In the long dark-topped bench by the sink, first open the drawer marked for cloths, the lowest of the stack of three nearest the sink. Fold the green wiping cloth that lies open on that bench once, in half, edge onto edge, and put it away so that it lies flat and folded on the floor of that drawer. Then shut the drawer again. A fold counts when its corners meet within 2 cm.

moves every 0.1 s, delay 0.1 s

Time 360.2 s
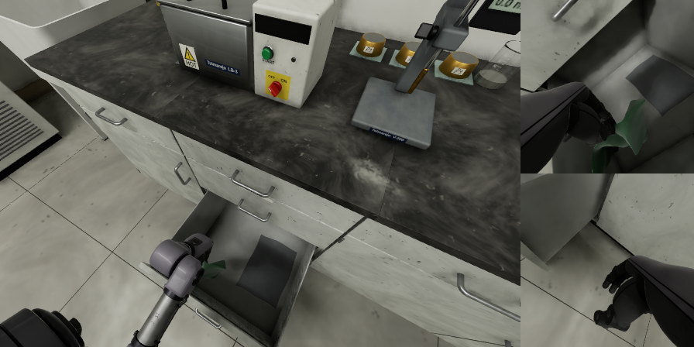C557 R556703195479590463543543579041t515519624i523575625m505575625r489540566l473538559e508635132 L450694286485596477453473416000t514461624i521450626m505452625r488457555l472460551e417647202 E529557

hold
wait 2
L497502503503500503500
L495504506506500506500
L494505506507501508500
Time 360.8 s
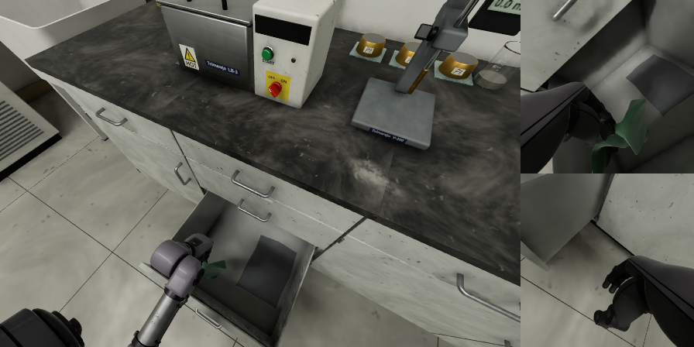C557 R556704195479590463543543579041t515519624i523575625m505575625r489540566l473538559e508635132 L449695286484596479453473416000t514461624i521450626m505452625r488457555l472460551e418647201 E529557

L494505507508501509500
L493505508509500510500
L493506508509500509500
L493506507509501509500
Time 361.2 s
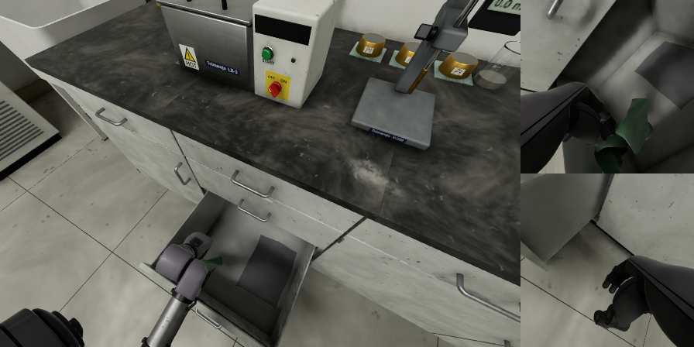C557 R556704195479590463543543579041t515519624i523575625m505575625r489540566l473538559e508635132 L446697290472595489456477413000t514461624i521450626m505452625r488457555l472460551e425647198 E529557

L492506507508501509500
L492505507508500509500
L493505508509500509500
L494505507508500508500
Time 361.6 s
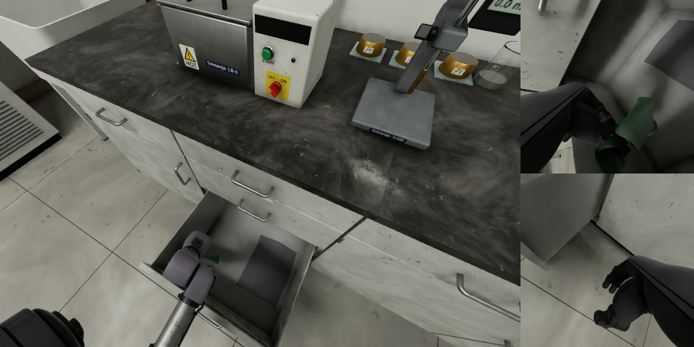C557 R556704195479590463543543579041t515519624i523575625m505575625r489540566l473538559e508635132 L443699293460592501458482411000t514461624i521450626m505452625r488457555l472460551e428646195 E529557

L495505505506500507500
L497503503504500504500
hold
hold
